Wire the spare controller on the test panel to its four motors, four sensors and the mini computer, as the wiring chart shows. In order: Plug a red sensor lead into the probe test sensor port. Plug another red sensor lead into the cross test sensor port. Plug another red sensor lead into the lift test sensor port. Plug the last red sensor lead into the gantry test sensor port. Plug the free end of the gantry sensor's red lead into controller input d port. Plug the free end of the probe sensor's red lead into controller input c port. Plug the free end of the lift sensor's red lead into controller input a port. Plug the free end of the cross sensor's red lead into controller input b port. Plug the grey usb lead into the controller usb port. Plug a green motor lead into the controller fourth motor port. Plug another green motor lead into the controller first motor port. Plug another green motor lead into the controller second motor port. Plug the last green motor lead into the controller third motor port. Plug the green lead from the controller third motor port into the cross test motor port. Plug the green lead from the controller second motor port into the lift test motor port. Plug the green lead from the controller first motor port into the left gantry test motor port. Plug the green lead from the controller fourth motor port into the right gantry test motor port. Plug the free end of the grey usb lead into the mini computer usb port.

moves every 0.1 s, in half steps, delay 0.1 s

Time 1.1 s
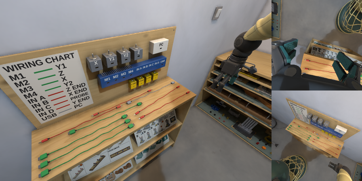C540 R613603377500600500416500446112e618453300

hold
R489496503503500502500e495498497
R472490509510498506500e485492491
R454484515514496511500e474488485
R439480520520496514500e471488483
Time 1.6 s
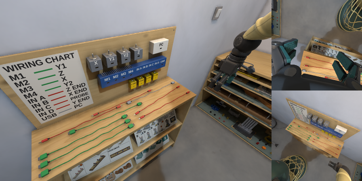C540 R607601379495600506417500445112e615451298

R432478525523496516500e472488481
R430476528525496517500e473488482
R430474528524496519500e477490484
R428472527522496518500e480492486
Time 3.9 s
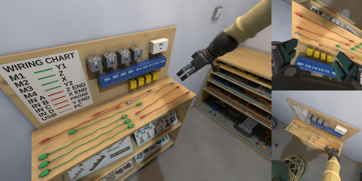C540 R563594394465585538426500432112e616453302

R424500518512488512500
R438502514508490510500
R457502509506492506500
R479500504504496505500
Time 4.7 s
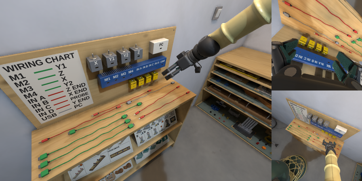C540 R547594398454579541433500426112e625460311

R465508477499494497500
R449514468499492497500
R436516460499490497500
R433516456497488498500
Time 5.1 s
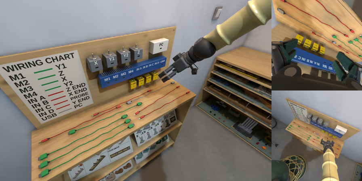C540 R536597392453580538437501422112e619460314

R432516455497488498500
R430516456498488499500
R437516458499488497500
R449514468498492499500
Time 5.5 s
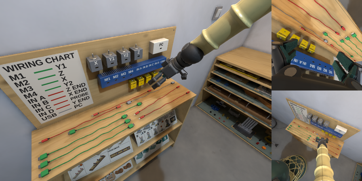C540 R522601382452581533444501417112e609460317

R465510477498494499500
R484504488
R496500495
hold
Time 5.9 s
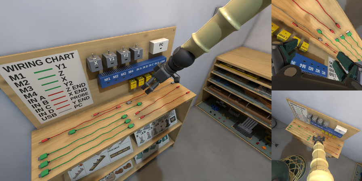C540 R517602379452582531446500416112e605460319

hold
R496508500500492504460
R492520498499484509460
R494530499499478513460
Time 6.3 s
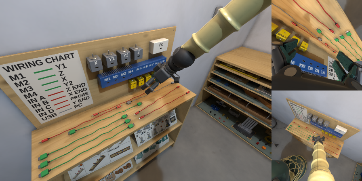C540 R516603379449581529450499413102e611465324

R491534499497474517460
R489536496497472517470
R491538495499472518500
R491536495499472518500
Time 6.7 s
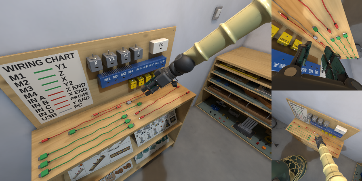C540 R514611378436575516468493405040e631485339

R492536498499472518500
R489538496499472518500e559604549
R489538496499472518500e549602543
R491536495499472518500e542600539
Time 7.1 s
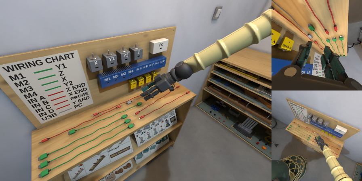C540 R512620378425566501490490401040e643506349

R492536493499472518500e537598536
R490536494499472518500e527596532
R490538494499472518500e515592530
R490536494499472518500
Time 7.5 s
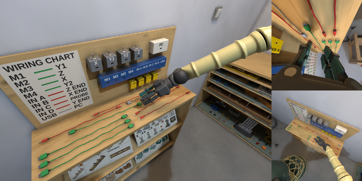C540 R510628377419556484513489401040e648526356

R488536493499472518500
R490536494499472518500
R490536494499472518500
R492536493499472518500
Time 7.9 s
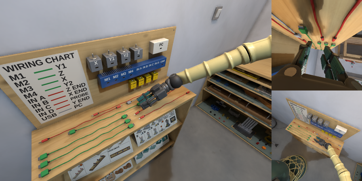C540 R508636376417545466535492407040e646542362

R492536493499472518500
R492536493499472518500
R491536492498474515500
R498498496498498503500
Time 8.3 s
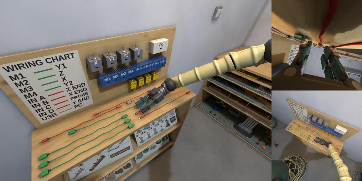C540 R507641375420538453549496413040e642548366

R498500499
hold
hold
hold
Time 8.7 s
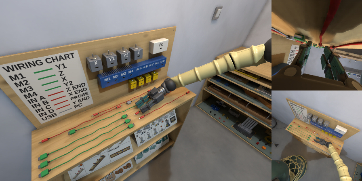C540 R506641375420537453549495413040e642548366

R498484499
R498470499499498502500
R498462496501496503500
R496464495500492504500
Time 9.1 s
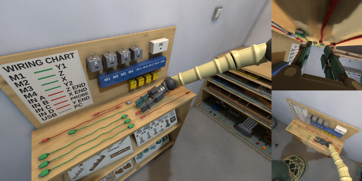C540 R506636375420536451551496414040e643546365

R490470489499486509500
R483478485498482511500
R481486484498484511500
R487492487493490503500
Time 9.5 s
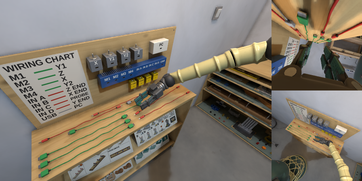C540 R504632372424531443559499420040e639547367

R492494493467508478500
R498498496438522452500
R498498499426528440500
R498498499426530437500e452442502
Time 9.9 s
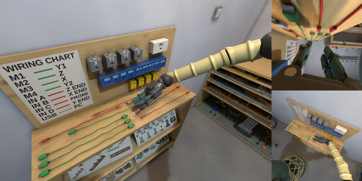C540 R503631371425529440548461421040e633540368

R498498499426530437500e447440499
R498500499424530436500e443444499
R498500499424530436500e441446498
R498498499426530437500e437446497
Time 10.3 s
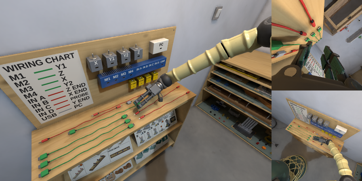C540 R502631371425529441501410456040e621528368

R499500497426528437500e433450495
R499500497425530439500e431454494
R499502497425530439500
R498500499426528437500
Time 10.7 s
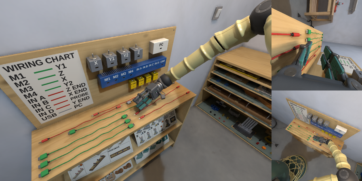C540 R503631371425529441450417523040e606517366

R498500499424528436500
R498500499423530438500
R498500499425530439500e423470485
R498500499430528442500
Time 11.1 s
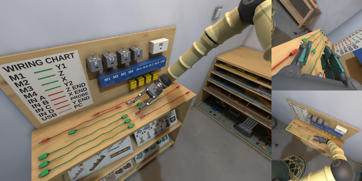C540 R503631371425529441434475571040e590510364

R497510498457518463500
R499520497
R503524499498500499500
R500518500
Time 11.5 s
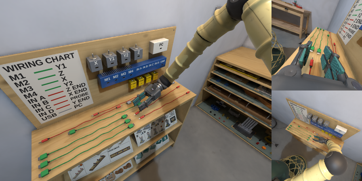C540 R502634371425530441438500578040e584511364

R497510498
hold
hold
hold
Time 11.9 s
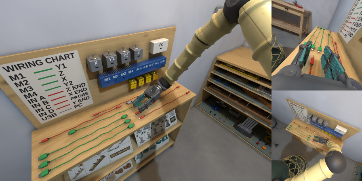C540 R502636371425530440438500578040e583512365

hold
hold
R500504500500500500488
R502512501
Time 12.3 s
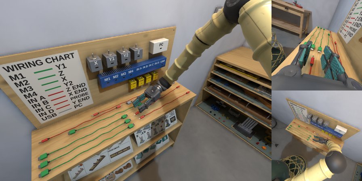C540 R502636371425530440438500578032e583512365

R503518499
R503520499
R502520497
R502520497
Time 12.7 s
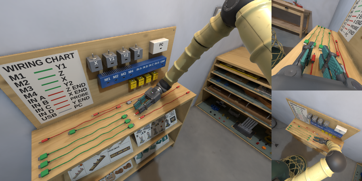C540 R503640371425530440438500578028e583516366

R501516498
R500512500
hold
hold
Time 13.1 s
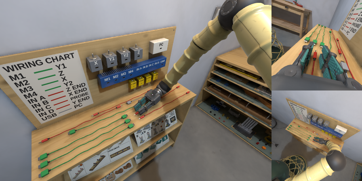C540 R503643371425529440438500578028e583518367

hold
R501500498500500500472
hold
hold
hold
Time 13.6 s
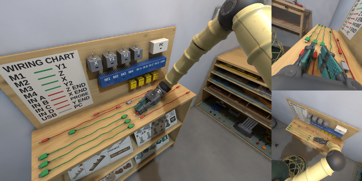C540 R503643371425529440438500578011e583518367

hold
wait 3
R502472501500504500500e506476490
R505450503500510500500e523454481
R509448505500518500500e540454480
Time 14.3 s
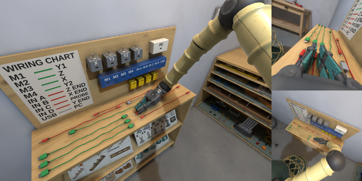C540 R504638371423529443441500580011e585513365

R513460510500524500500
R518472517500528500500
R523478523500532500500
R528482524500532500500
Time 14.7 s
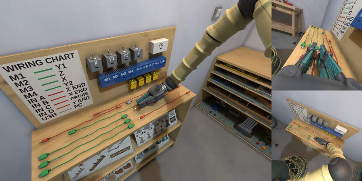C540 R508631375413530461459500591011e598506362

R530484527500532500500
R531486530500532500500e565488488
R534488532500532500500e565490485
R536490533500532500500e567496484
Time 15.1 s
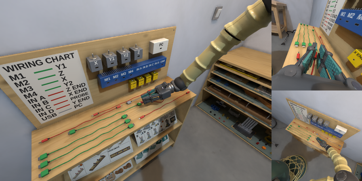C540 R514628380407529480479500598011e613504358

R536492533500532500500e567500484
R536492533500532500500e567502484
R535494535500532500500e565504485
R533496534500532500500e560508485
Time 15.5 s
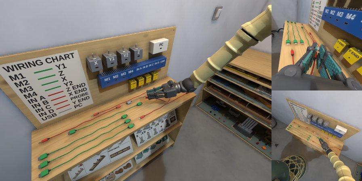C540 R522627388404529503503500600011e628504355

R532498533500532500500e556510484
R533498531500534500500e551510484
R531496530501534498500
R529496529501532498500
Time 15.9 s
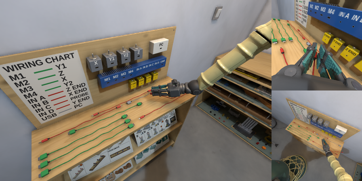C540 R530626395408529526528500596011e638506351

R528496531500532500500
R531498530500532500500
R531498530500532500500
R527498532500534500500
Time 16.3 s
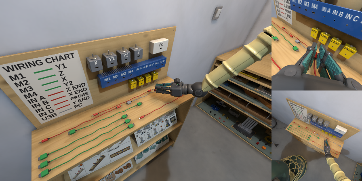C540 R537626403418530550552501585011e641505350

R526498534501534498500
R526498534501532498500
R527498532502532501500
R527498532502534501500
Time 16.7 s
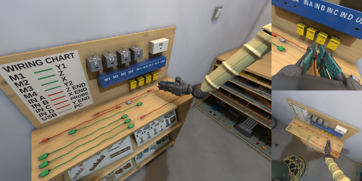C540 R544626410433530568571500570011e635502350

R525498533500534500500
R520500526501526498500
R514498515501518498500
R507498509
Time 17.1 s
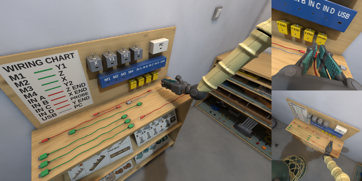C540 R549626416447530580583500555011e629500351

hold
hold
hold
hold
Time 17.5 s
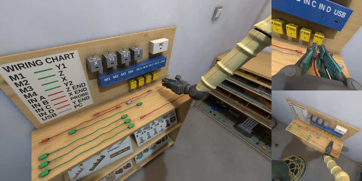C540 R549626416448530580584500554011e628500352

hold
hold
hold
hold
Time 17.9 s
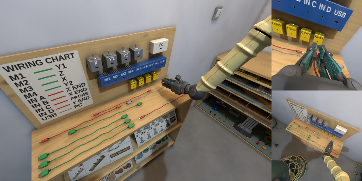C540 R549626416448530580584500554011e628500352

R500498500500502500500
hold
hold
hold
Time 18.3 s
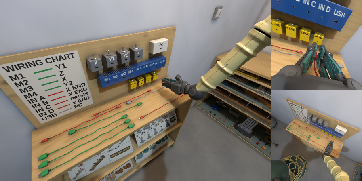C540 R549625416449530581584500554011e628500352

hold
hold
hold
R493498508
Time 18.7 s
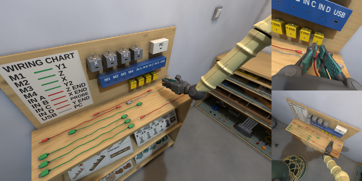C540 R549625416449530581584500554011e628500352

R484498519
R479500527
R477500531
R478500533
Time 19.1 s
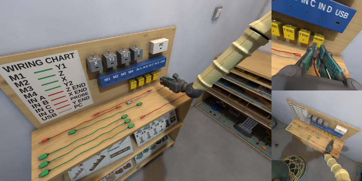C540 R545626422449530580584500554011e624501353

R478500533e488512512
R483500525e494510510
R487498518502500501500e492504505
R493498508e495502501
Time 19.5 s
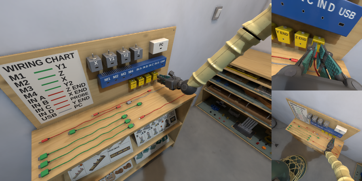C540 R541626428449530581584500554011e621502355

hold
R500496500
hold
hold
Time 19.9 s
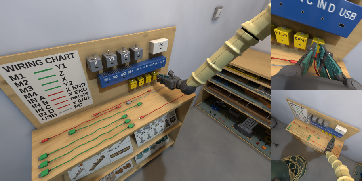C540 R541625428449529581584500554011e621502355

hold
hold
R498500499
R496500502
R495500504
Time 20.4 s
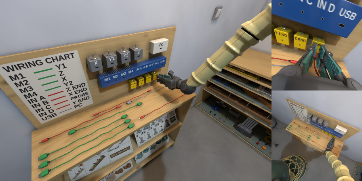C540 R541626429449529581584500554011e621503356

R495500504
R495500504
R494498506
R494500506
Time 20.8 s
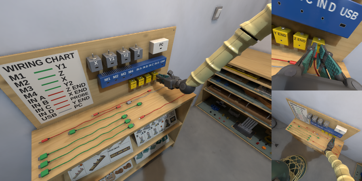C540 R540626430449529581584500554011e620503356

R495500504
hold
hold
R495500504
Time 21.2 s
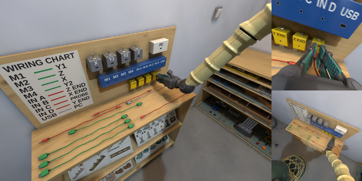C540 R540626430449529581584500554011e620503356

R494500506
R495500509
R495500509
R492500509
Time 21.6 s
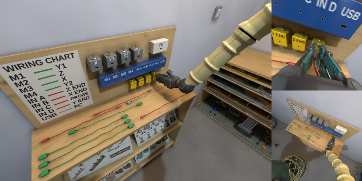C540 R540626431449530581584500554011e620503356

hold
R493500508
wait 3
R492500509
R491500511
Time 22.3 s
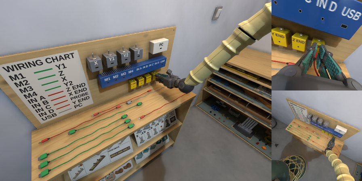C540 R539626431449530581584500554011e619503356

R490500513
R490500513
R490500513
R489500514
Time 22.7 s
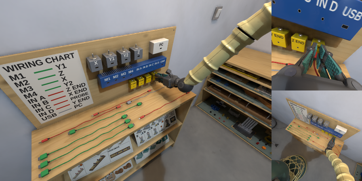C540 R539626432449530581584500554011e618503356

hold
hold
R490500517
R487502518
R486502520
